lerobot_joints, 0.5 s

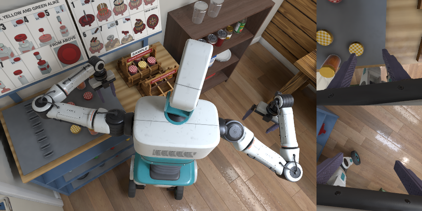R joints -60 56 82 132 -90 114 -140, 190 -484 1007, 0 0 -100, -50 -86 0, 128. L joints 74 84 -73 122 99 -93 78, 316 345 967, -13 -12 -98, 63 -78 1, 64. Torso joints 400. Base. Camera -311 116 2054, 48 -5 -88, 4 -100 8
{"right_j1.pos": -60.1, "right_j2.pos": 56.2, "right_j3.pos": 82.5, "right_j4.pos": 132.2, "right_j5.pos": -90.2, "right_j6.pos": 113.8, "right_j7.pos": -140.3, "right_grip.pos": 100, "left_j1.pos": 73.8, "left_j2.pos": 83.6, "left_j3.pos": -73.4, "left_j4.pos": 122.4, "left_j5.pos": 98.9, "left_j6.pos": -92.9, "left_j7.pos": 77.7, "left_grip.pos": 50, "t1.pos": 399.9, "forward.pos": 0.0, "left.pos": 0.0, "turn_left.pos": 0.0}

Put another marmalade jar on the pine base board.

{"right_j1.pos": -60.0, "right_j2.pos": 56.4, "right_j3.pos": 82.8, "right_j4.pos": 132.1, "right_j5.pos": -89.9, "right_j6.pos": 114.2, "right_j7.pos": -140.2, "right_grip.pos": 100, "left_j1.pos": 72.7, "left_j2.pos": 107.6, "left_j3.pos": -79.0, "left_j4.pos": 130.7, "left_j5.pos": 101.8, "left_j6.pos": -88.0, "left_j7.pos": 62.4, "left_grip.pos": 50, "t1.pos": 397.7, "forward.pos": 0.0, "left.pos": 0.0, "turn_left.pos": 0.0}
